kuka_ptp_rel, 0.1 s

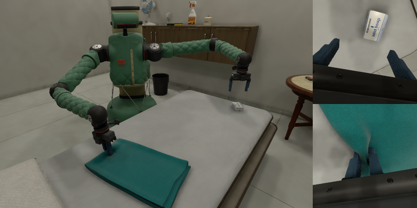R joints 72 19 -72 70 71 -86 81, 959 -20 23, 8 12 -99, 55 82 15, 16. L joints 58 100 -61 100 94 -86 -4, 534 811 162, 0 0 -100, 9 100 0, 100. Torso joints 172. Camera 1639 200 614, -90 3 -44, 4 100 -2

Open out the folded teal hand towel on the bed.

R: PTP_REL {A1 0.12, A2 0.09, A3 0.10, A4 0.20, A5 0.06, A6 -0.21, A7 0.09}
R: GRIP(8.6)
